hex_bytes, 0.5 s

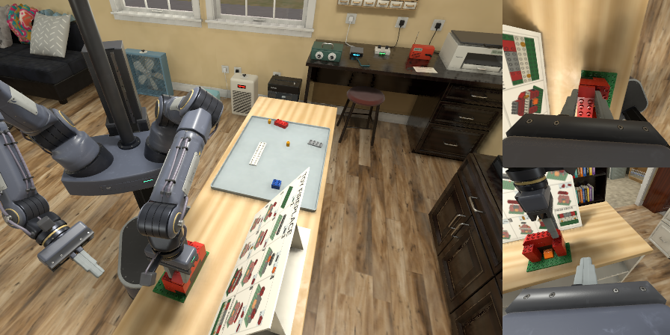R -371 637 340, 74 53 -41, -49 0 -87, 0. L -184 675 352, 0 100 0, -94 0 33, 31. Base. Camera 765, 0 66 75, 100 0 0

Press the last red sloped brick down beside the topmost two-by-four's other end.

8017FB7FD800800800FC97F780C847800800800FEB800800800
